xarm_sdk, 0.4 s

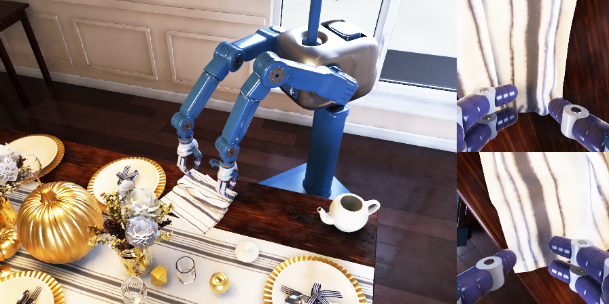R 632 -1 40, -3 12 -99, 97 25 0, 28, tips 0 -23 146, 12 22 147, -12 22 146. L 551 185 42, 1 1 -100, -90 -44 -1, 26, tips 0 22 145, 12 -21 147, -12 -21 147. Camera 1003 1125 1220, -32 -66 -68, -89 46 -2
right.set_servo_cartesian([631.8, -0.9, 40.4, 179.8, -7.2, 104.4])
right.set_gripper_position(188)
right.move_thumb(0.0, -23.2, 145.8)
right.move_index(11.5, 21.9, 146.8)
right.move_middle(-11.5, 21.6, 146.5)
left.set_servo_cartesian([550.9, 184.6, 42.2, -179.4, 0.1, -64.2])
left.set_gripper_position(177)
left.move_thumb(0.0, 22.3, 145.3)
left.move_index(11.5, -21.3, 146.6)
left.move_middle(-11.5, -21.0, 146.8)

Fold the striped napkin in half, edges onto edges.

right.set_servo_cartesian([634.3, -1.8, 19.4, 178.0, -5.9, 114.8])
right.set_gripper_position(189)
right.move_thumb(0.0, -23.5, 145.9)
right.move_index(11.5, 21.7, 146.7)
right.move_middle(-11.5, 21.5, 146.6)
left.set_servo_cartesian([546.1, 189.5, 19.8, -179.1, 0.0, -63.0])
left.set_gripper_position(180)
left.move_thumb(0.0, 22.4, 145.2)
left.move_index(11.5, -21.0, 146.5)
left.move_middle(-11.5, -21.2, 146.7)
